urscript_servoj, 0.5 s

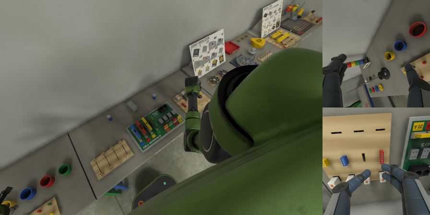R joints 41 11 86 -21 -67 -127, 463 -573 99, 17 8 -98, -4 100 8, 23, tips 0 -21 146, 12 20 146, -12 20 147. L joints 36 1 120 0 -109 0, 473 510 248, 63 47 -62, -50 -37 -78, 126, tips 0 75 145, 12 -74 147, -12 -74 147. Torso joints 775. Base. Head -37 57. Camera 89 -43 927, 43 -33 -84, -60 -80 0
servoj([0.7232, 0.1963, 1.5092, -0.3638, -1.1743, -2.2119]) # right
rq_move(208) # right
set_thumb([0.000, -0.021, 0.146]) # right
set_index([0.012, 0.020, 0.146]) # right
set_middle([-0.012, 0.020, 0.147]) # right
servoj([0.6370, 0.0104, 2.0925, -0.0005, -1.9009, 0.0025]) # left
rq_move(0) # left
set_thumb([0.000, 0.075, 0.145]) # left
set_index([0.012, -0.074, 0.147]) # left
set_middle([-0.012, -0.074, 0.147]) # left
set_torso([0.775])
set_base([0.000, 0.000, 0.0000])
set_head([-0.6479, 0.9994])

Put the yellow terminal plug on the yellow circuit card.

servoj([0.9013, 0.4850, 0.9938, -0.3281, -0.8866, -2.2950]) # right
set_base([0.000, 0.000, 0.0001])
set_head([-0.6454, 1.0001])
